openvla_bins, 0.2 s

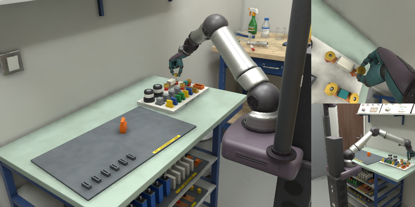R 114 -166 1731, 4 91 42, -81 -21 55, 11, tips 15 29 124, 15 65 125, 7 45 63, -10 42 56, -22 42 51. Base. Camera 654, -4 -91 -41

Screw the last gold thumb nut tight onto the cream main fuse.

128 134 131 128 128 128 0 128 128 128 128 128 128 128 128 128 128 128 128 128 128 128 128 128 128
